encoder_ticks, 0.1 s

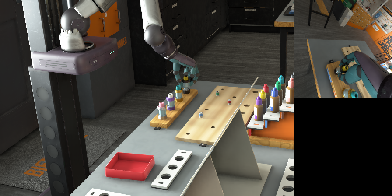R joints -46 57 -60 118 -71 -65 58, 491 79 59, 0 -1 -100, 71 71 0, 20, tips 15 29 124, 24 64 126, 6 64 125, -11 42 56, -22 41 51. Torso joints 681. Base. Camera 1266 -1505 733, -48 79 -38, 87 49 -8
1523,2698,1365,3388,1243,1306,2704,20,15,29,124,24,64,126,6,64,125,-11,42,56,-22,41,51,681,0,0,2048

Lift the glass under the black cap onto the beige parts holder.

1513,2675,1345,3384,1211,1308,2729,5,16,45,119,22,54,122,6,59,123,-10,42,56,-21,41,52,681,0,0,2048
